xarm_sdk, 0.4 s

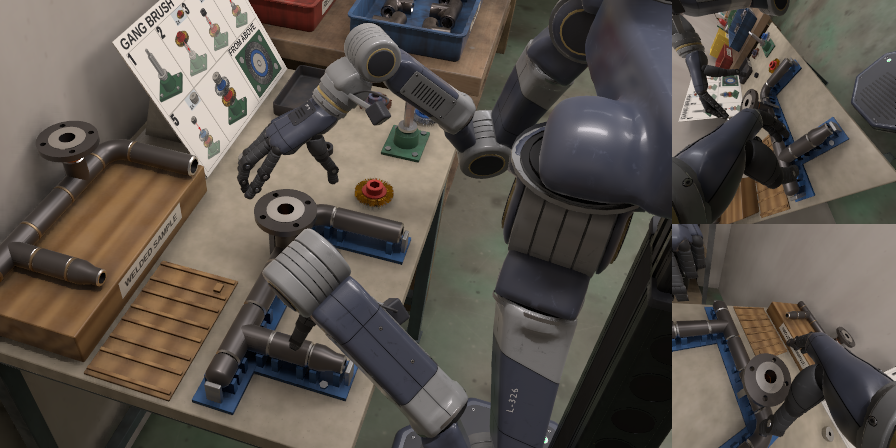R 458 -13 168, 5 11 -99, 77 62 11, 96, tips 15 -22 117, 21 114 121, 4 116 120, -13 116 116, -28 113 96. L 353 215 144, 22 10 -97, -8 99 8, 46, tips 15 -17 124, 23 -77 125, 6 -78 125, -10 -40 65, -21 -39 59. Base. Camera 145 749 880, 21 -69 -69, -95 -32 2
right.set_servo_cartesian([458.4, -13.0, 168.3, 174.0, -3.0, 129.2])
right.set_gripper_position(850)
right.move_thumb(14.9, -22.2, 117.4)
right.move_index(21.2, 114.1, 120.5)
right.move_middle(4.0, 115.8, 119.8)
right.move_ring(-12.6, 116.2, 115.6)
right.move_little(-27.8, 112.5, 96.4)
left.set_servo_cartesian([353.0, 214.8, 144.3, 175.1, 13.3, -176.4])
left.set_gripper_position(405)
left.move_thumb(14.7, -16.7, 124.3)
left.move_index(23.4, -77.2, 125.3)
left.move_middle(6.4, -77.7, 125.3)
left.move_ring(-9.5, -40.4, 65.5)
left.move_little(-21.4, -39.4, 59.3)
base.move(0.0, 0.0, 0.0)

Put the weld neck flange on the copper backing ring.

right.set_servo_cartesian([444.7, -75.4, 189.8, 175.3, -1.8, 129.1])
right.move_thumb(14.8, -22.5, 117.3)
right.move_index(21.6, 117.8, 117.6)
right.move_middle(4.0, 115.4, 120.4)
right.move_ring(-12.5, 116.3, 115.5)
right.move_little(-27.9, 113.5, 95.9)
left.set_servo_cartesian([294.5, 234.7, 163.1, 169.1, 2.1, -169.8])
left.set_gripper_position(400)
left.move_thumb(14.8, -16.3, 123.5)
left.move_index(23.4, -77.4, 125.3)
left.move_middle(6.4, -77.8, 125.2)
left.move_ring(-9.5, -40.1, 66.0)
left.move_little(-20.9, -38.7, 59.5)
